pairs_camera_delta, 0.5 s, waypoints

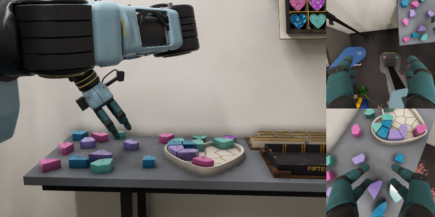R -121 48 937, 48 80 38, 38 20 -90, 45, tips 19 -31 131, 19 30 131, -19 30 131, -19 -30 131. L -519 -182 769, 5 92 40, 98 3 -19, 112, tips 19 66 131, 19 -66 131, -19 -66 131, -19 66 131. Base. Camera 1197, -1 -98 -22

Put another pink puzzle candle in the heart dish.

R: position x=-153 y=+29 z=-36 rotation rx=-0.6 ry=-18.8 rz=-3.7 grip=+1 thumb thumb_x=+0 thumb_y=+0 thumb_z=+0 index index_x=+0 index_y=+0 index_z=+0 middle middle_x=+0 middle_y=+0 middle_z=+0 ring ring_x=+0 ring_y=+0 ring_z=-1 | L: position x=-1 y=+0 z=+0 | base forward=+0 left=+0 turn_left=+0.0
